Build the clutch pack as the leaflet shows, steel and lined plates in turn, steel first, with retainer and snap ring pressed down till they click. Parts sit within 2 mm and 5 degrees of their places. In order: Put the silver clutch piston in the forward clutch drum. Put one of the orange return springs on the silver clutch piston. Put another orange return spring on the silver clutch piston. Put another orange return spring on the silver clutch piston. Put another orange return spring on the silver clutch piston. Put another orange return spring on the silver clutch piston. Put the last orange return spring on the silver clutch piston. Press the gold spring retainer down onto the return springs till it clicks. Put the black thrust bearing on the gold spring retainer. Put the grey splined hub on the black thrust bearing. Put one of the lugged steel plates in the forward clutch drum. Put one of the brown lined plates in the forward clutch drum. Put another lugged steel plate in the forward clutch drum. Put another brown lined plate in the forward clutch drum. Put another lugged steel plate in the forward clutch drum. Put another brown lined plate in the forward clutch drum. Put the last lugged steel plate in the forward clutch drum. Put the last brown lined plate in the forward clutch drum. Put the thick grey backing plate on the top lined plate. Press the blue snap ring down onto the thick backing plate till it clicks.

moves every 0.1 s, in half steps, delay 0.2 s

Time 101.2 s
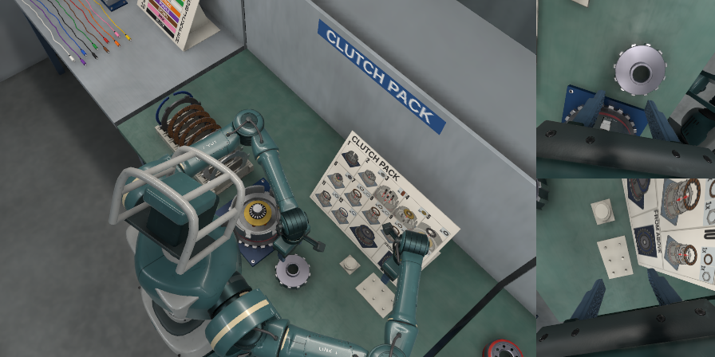C561 R585834351500600500578500563068e559778280 L514850368499600501430500429065e486784436

L503538490
hold
hold
hold
L501514498
L503526495
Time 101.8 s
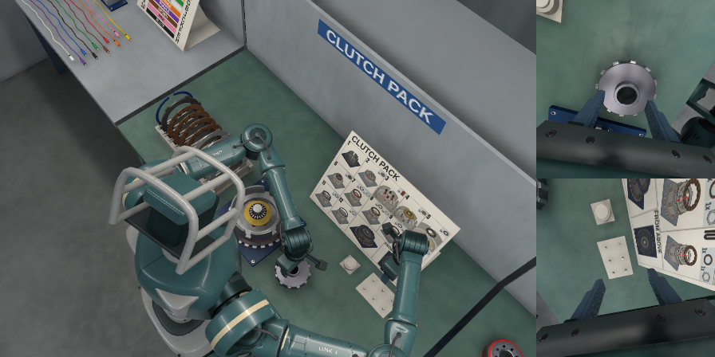C561 R585834351501600500578499563068e559778280 L515857363500600500429500430065e488788432

L502534496
L503530499
L500520500
hold
hold
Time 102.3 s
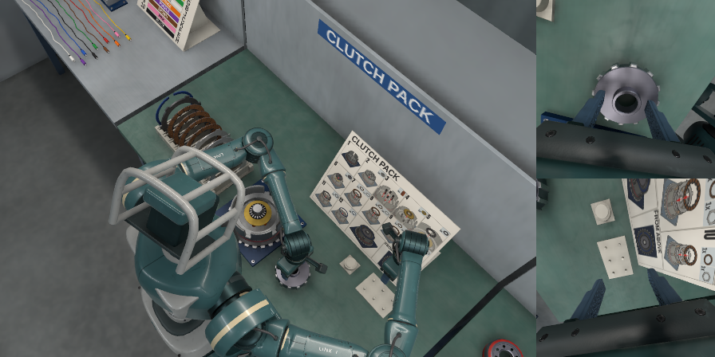C561 R585834351501600500578499563068e559778280 L516864362500600500429500430065e488792430

hold
L500500500500500500460
L500500500500500500460
L500500500500500500460
L500500500500500500460
L500500500500500500460
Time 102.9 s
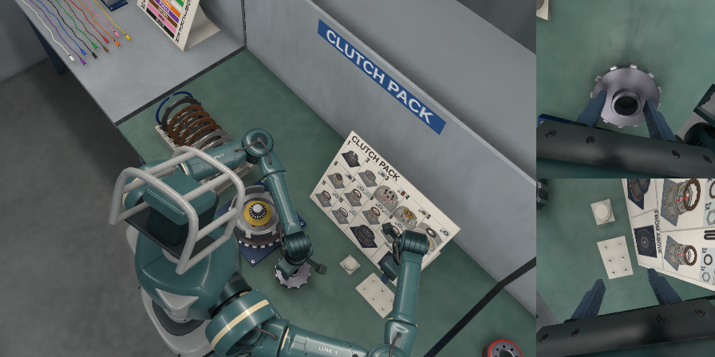C561 R585834351501600500578499563068e559778280 L516864362500600500429500430050e488792430

L502500501500500500490
L500500500500500500490
L500500500500500500490
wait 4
L500468500
L501436503
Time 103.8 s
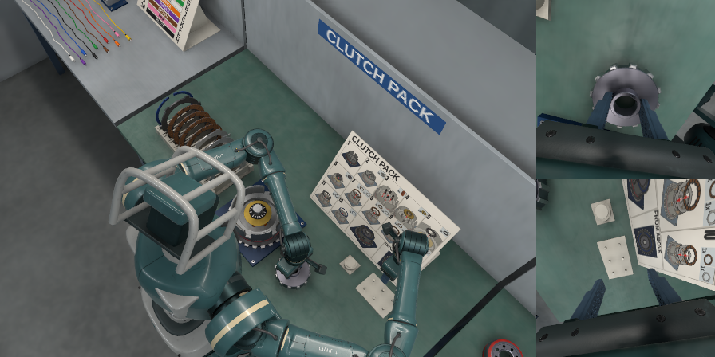C561 R585834351501600500578499563068e559778280 L516864362500600500429500429043e488792430

R500498500 L500404504
L493390514500502500500
L476400537500504500500
L461424563500506500500
L450448584500506500500
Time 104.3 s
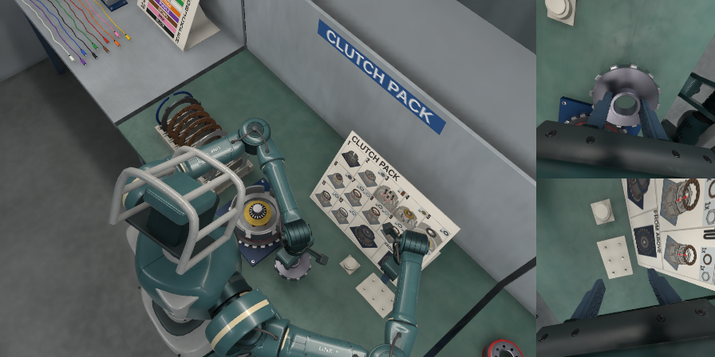C561 R585834351501600500578499563068e559778280 L513843366500600500428500431043e486781436

L446464591500506500500
L442482594500508500500e420490580
L441494596500508500500e411496576
L441498596502508501500e401498575
L442500594502508501500e397506564
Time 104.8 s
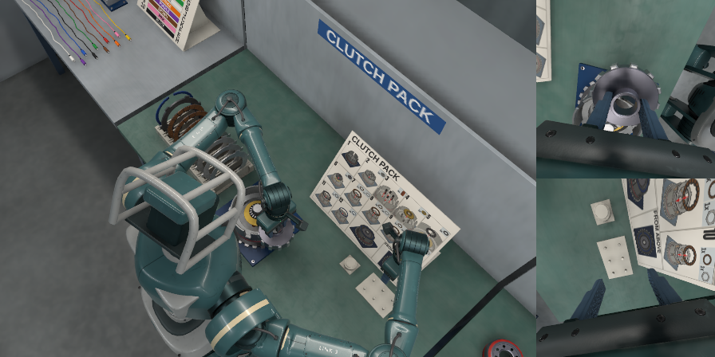C561 R585834351501600500578499563068e559777280 L499835389500600500424500436043e466777457

L450500580500506500500e402504551
L462500561500504500500e422502534
L480498535e454502519
Le487498504
hold
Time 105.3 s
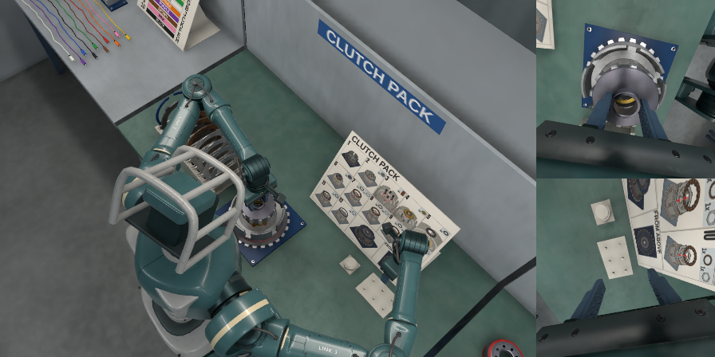C561 R585834351501600500578499563068e559778280 L488836408500600500421500439043e444778469

L501496498
L498498499
L498512499502498501500
L500526500
L500532500502498501500
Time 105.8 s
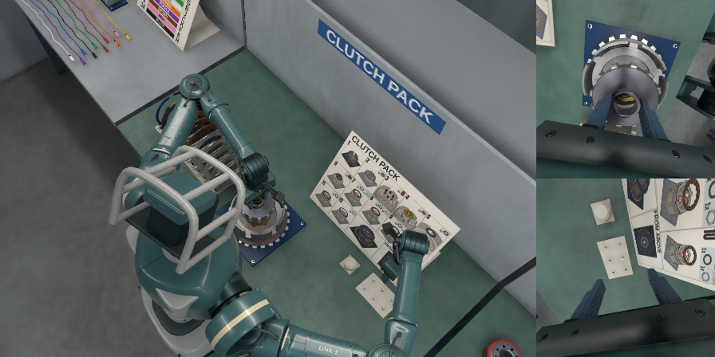C561 R585834351501600500578499563068e559778280 L488837408500600501421500439043e445779469

L500530500
L498532499
L500534500
L500530500
L498522499
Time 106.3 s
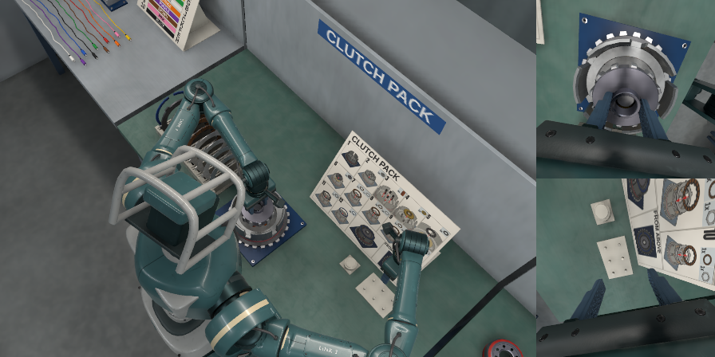C561 R585834351501600500578499563068e559778280 L488847408500600502421501438043e446784468

L498510499
hold
hold
L500496500
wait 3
L500500500500500500522
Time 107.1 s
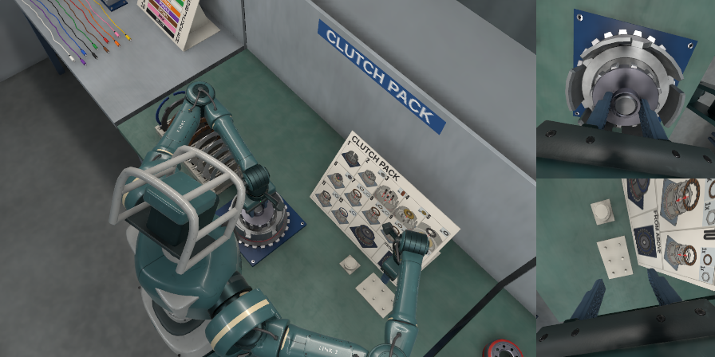C561 R585834351501600500578499563068e559778280 L488851408499600502421501438043e446786468

hold
hold
hold
hold
hold
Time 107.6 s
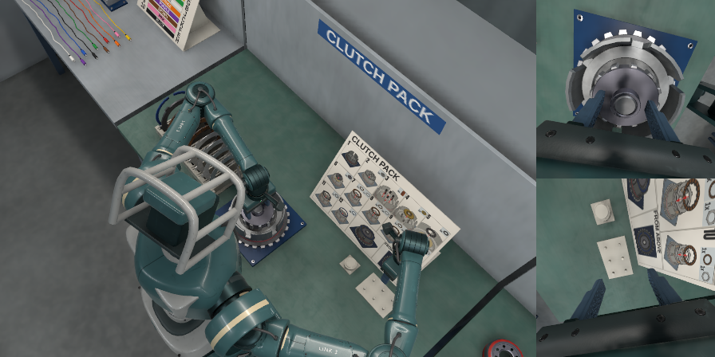C561 R585834351501600500578499563068e559778280 L488851408500600502421501438065e446786468

L500470500
L499436502500498500500
L495410506500494500500
L492404512500486500500
L486420522500474500500
L481446528499466502500
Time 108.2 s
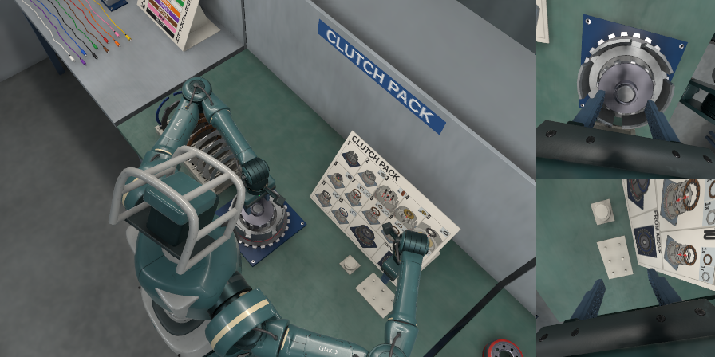C561 R585834351501600500578499563068e559778280 L487836408500600501423501436065e443778469

L478470534499462502500
L478480534500460500500e451488508
L478488534502460501500e451488508
L479490532502460501500
L480492535500460500500
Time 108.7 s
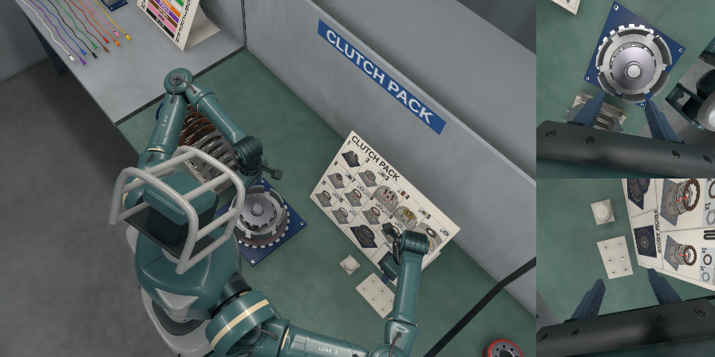C561 R585834351501600500578499563068e559778280 L482825416500600501448500415065e430773471

L480492535500460500500
L478492534500460500500
L479492532500460500500
L479492532500460500500
L478492534500462500500
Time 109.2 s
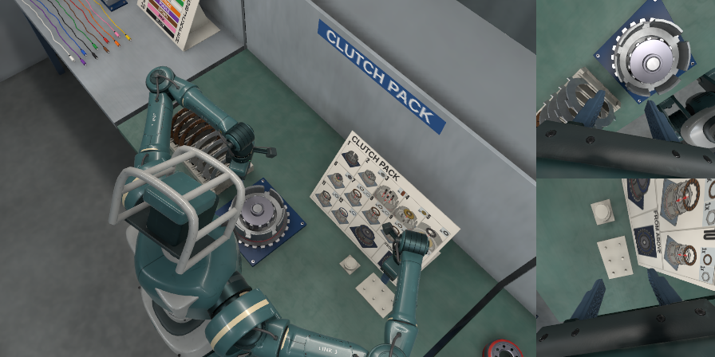C561 R585834351501600500578499563068e559778280 L477823425499600500482500402065e417774472

L478492534500462500500
L480492535502460501500
L480492535502460501500
L480492535500460500500
L478492534500460500500
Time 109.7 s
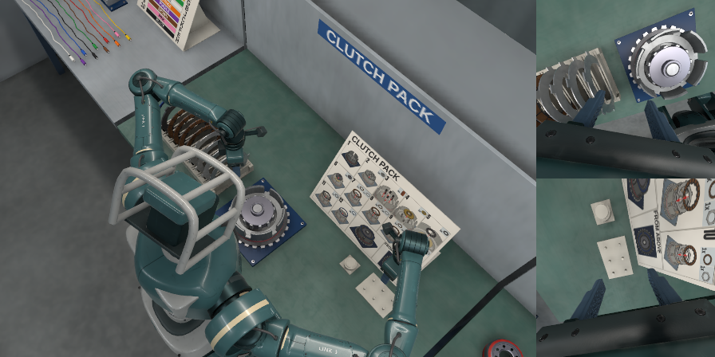C561 R585834351501600500578499563068e559778280 L471821434499600500518500402065e406776471

L479496532500460500500
L479502532500462500500
L479510532502464501500
L482524527502470501500
L488534519500478500500
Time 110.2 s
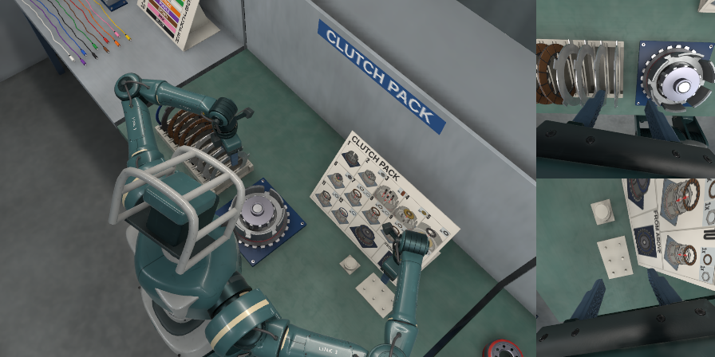C561 R585834351501600500578499563068e559778280 L465820443500600500552500414065e395779469

L495526509500488500500
hold
L500500500
hold
L500500500500500500460
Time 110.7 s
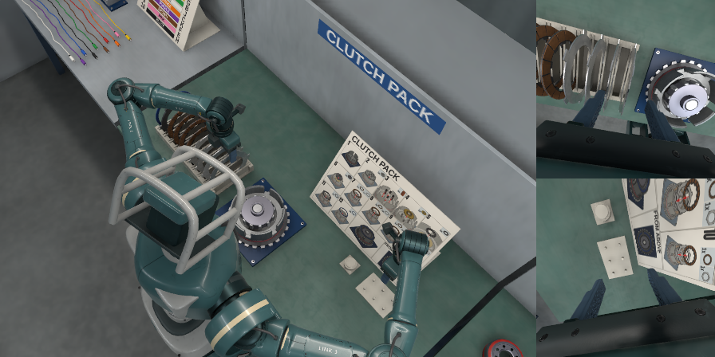C561 R585834351501600500578499563068e559778280 L463825446500600500563500422065e392781468

L500500500
hold
hold
hold
hold
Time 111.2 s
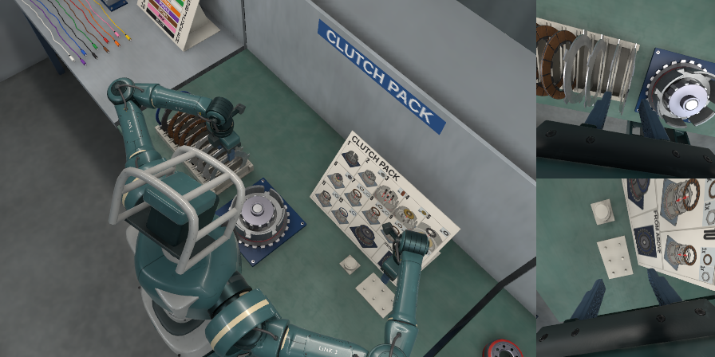C561 R585834351501600500578499563068e559778280 L463825446500600500563500422036e392781468

hold
hold
L501520498
L503542499
L503550499
L502544501
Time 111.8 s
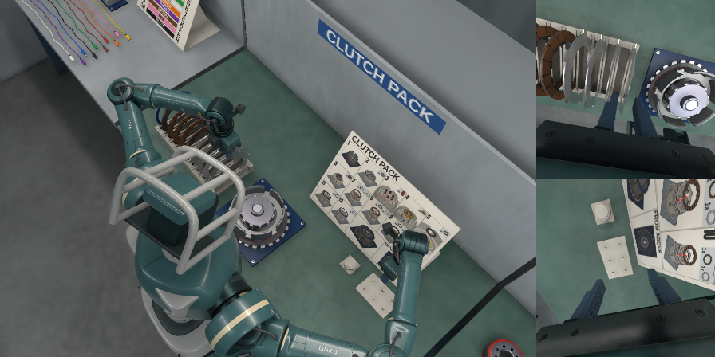C561 R585834351501600500578499563068e559778280 L463828446499600500563500422025e392782468

L500526500501500498500
hold
hold
hold
L500500500500500500476
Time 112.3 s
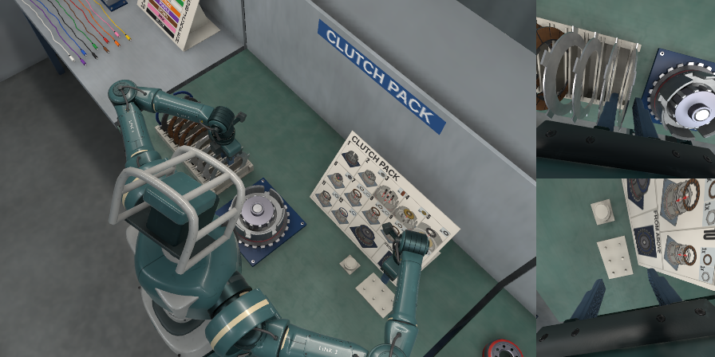C561 R585834351501600500578499563068e559778280 L464835446500600500563500422025e392783468

hold
hold
hold
hold
hold
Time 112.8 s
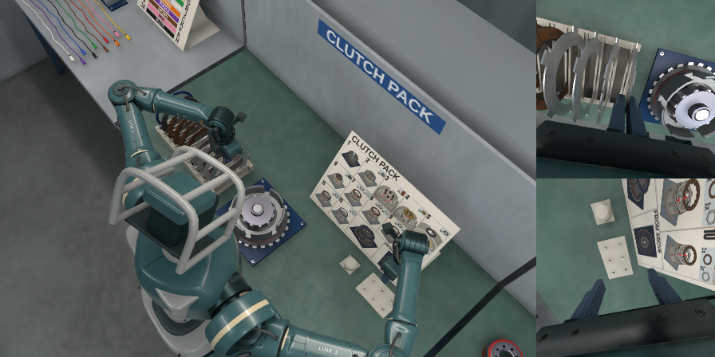C561 R585834351501600500578499563068e559778280 L464835446500600500563500422002e392783468

R473494518505496503504 L500470500
R444488539511494506500 L500438500e503480499
R421482554514490507500 L502412501
R411478560519488507500 L502402496496500498500
R404478563520486508500 L506410489487500491500
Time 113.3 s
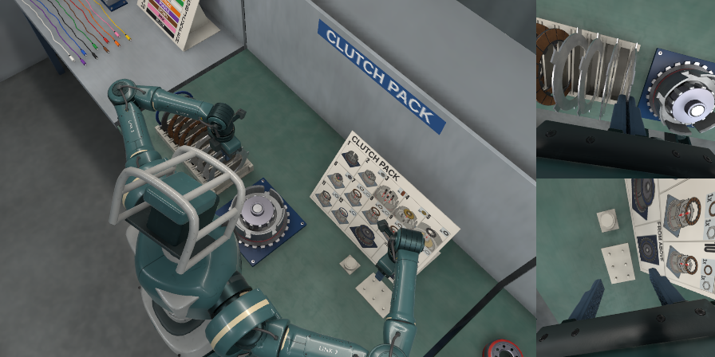C561 R577832356498600505576498565072e560778281 L463827446500600500563500422002e392780468

R402478564520486510500e504492518 L508430480478500482500
R402476564520488510500 L509454473473500477500
R402476564520488510500 L509470473472500476500
R403476565520486510500 L510478472470500475500
R403476565520486510500 L510482472470500475500
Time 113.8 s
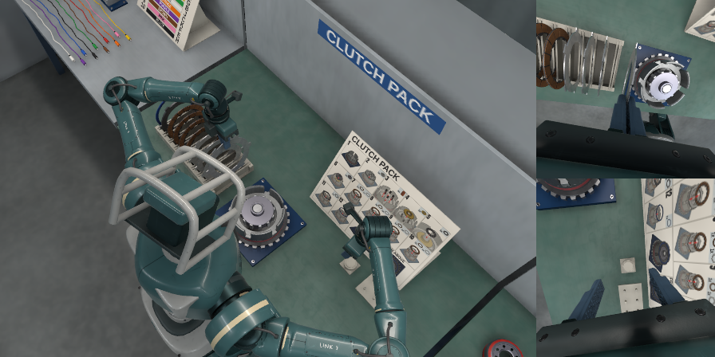C561 R552826372489597522568491573072e561776287 L465809441513598484562479424002e388779466

R402476564520488508500 L509484473470500475500
R403478562520488508500e504494554 L509484473470500475500
R403476562520486510500e503492555 L509482473470500475500
R402476564520486510500e501496564 L509482473472500476500
R402476564520486508500e499500567 L507484479474500480500
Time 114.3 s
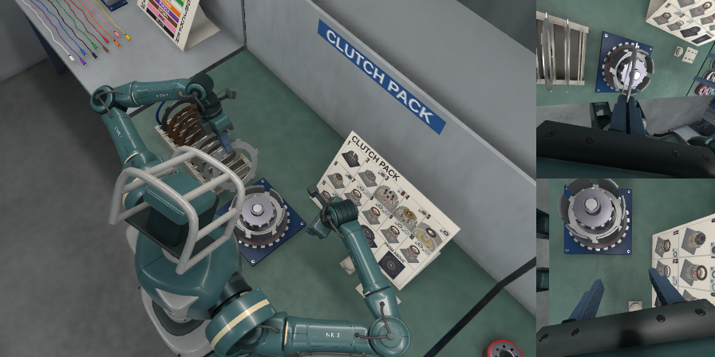C561 R526820389478591536560483578072e562775300 L468804434534585459553447434002e378784461

R403474562520486508500e495500571 L504486484479500485500
R403474562520488510500e490494571 L503492490
R404476563520488510500
R405474561520486508500
R406474560520488508500 L499498502498500499500
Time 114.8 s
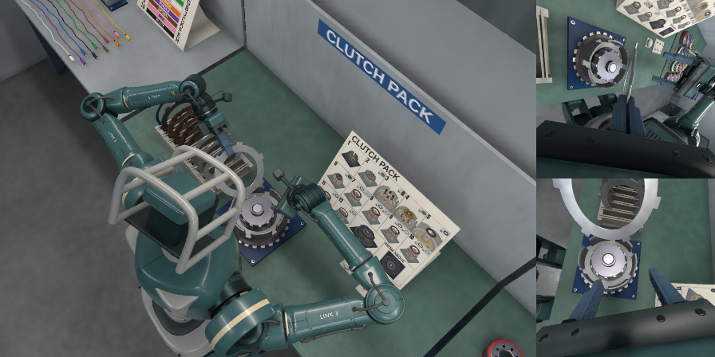C561 R500813405466581547552474582072e560774319 L469801430544571445545430445002e374785458

R420478551519490507500
R437484539512492506500 L500500500
R466490523507494504500
R489496508504498502500
hold
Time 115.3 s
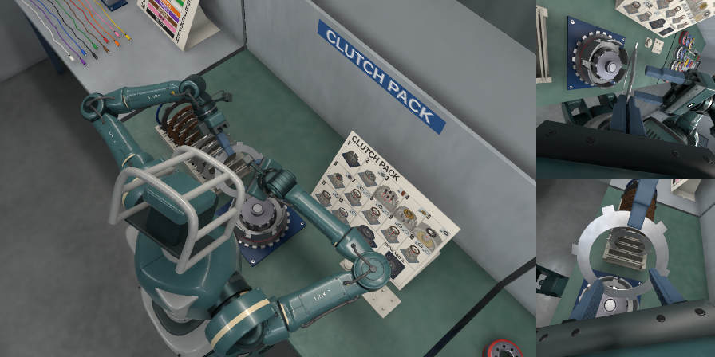C561 R479808418456572554546466582072e555775334 L469801430544571445545429445002e373785458

hold
hold
hold
R492510507
R483518516 L500498500
R479522519
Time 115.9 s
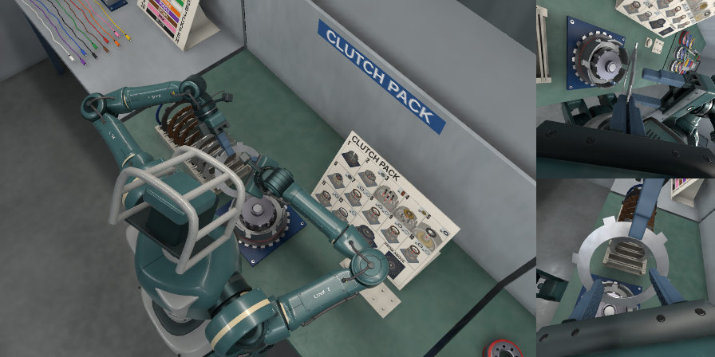C561 R479808419456571555546465582072e555775335 L469801430544571445545429445002e373785458

R480520517502500501500
R488512510
hold
hold
hold
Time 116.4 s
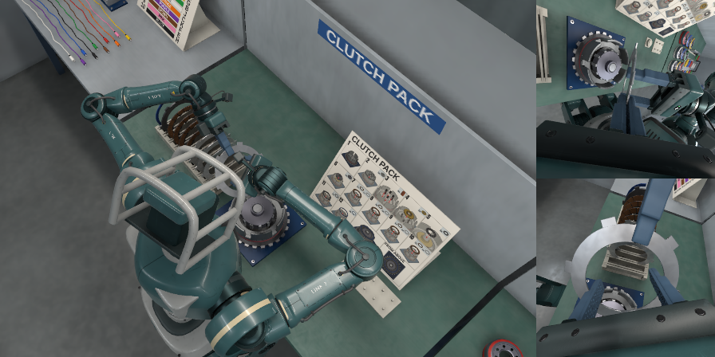C561 R475812422455570555546465582072e553777339 L469801430544571445545430445002e374785458

R500500500500500500526
hold
hold
hold
R500500500
hold
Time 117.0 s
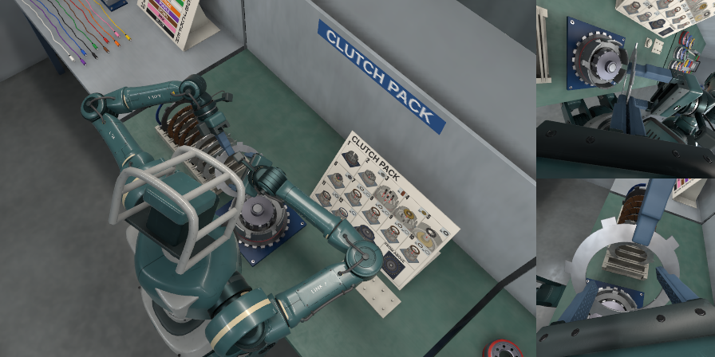C561 R475812422455570555546465582095e553777339 L469801430544571445545430445002e373785458

hold
hold
L500500500500500500522
hold
hold
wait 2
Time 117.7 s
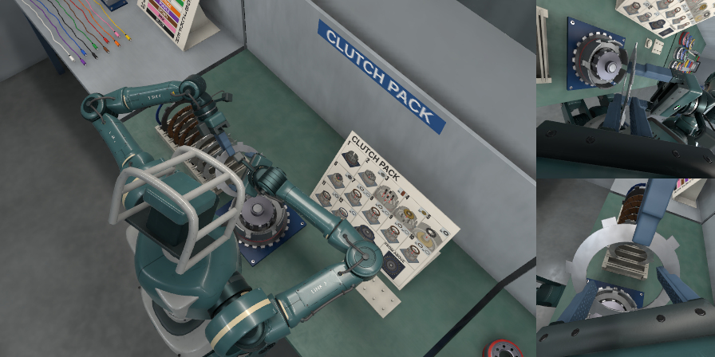C561 R475813422455570555546465582095e553777339 L469801430544571445545430445024e373785458

hold
L492490507
L480470521
R502504496496502498500 L470470541505500503500
R508514493489508494500 L462490557514500512500
R513524489481512493500 L458514564522500518500
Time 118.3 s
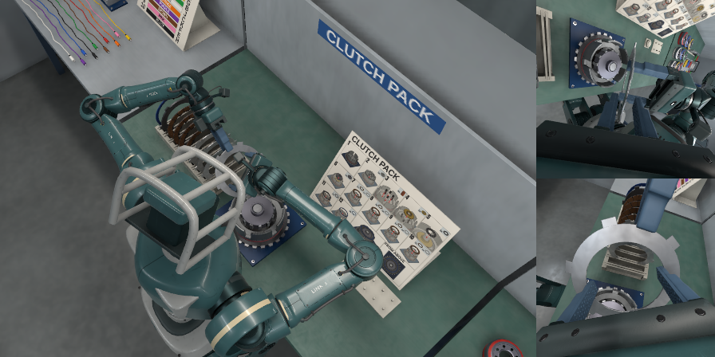C561 R475813422456571555546465582095e553777339 L466797434544572446545431444024e372786457

R517530484476516490500 L460530565527500523500
R517534480472518488500 L461536563528500524500
R519536481472520485500e485470517 L462538561530502525500
R519534481472520488500e482472518 L463536562530500525500
R517534480472518488500 L463536562528500524500
